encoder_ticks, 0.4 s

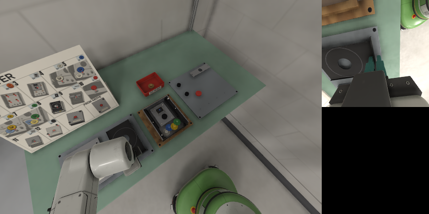R joints -102 81 116 114 -70 -70 73, 568 242 25, 0 0 -100, -100 1 0, 11. Torso joints 512. Base. Head -34 64. Camera 493 160 543, 36 -25 -90, -57 -82 0
886,2973,3372,3349,1249,1247,2878,11,512,0,0,2048,1656,2777

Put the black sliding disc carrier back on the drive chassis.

886,2975,3369,3352,1246,1245,2878,0,512,0,0,2048,1656,2777
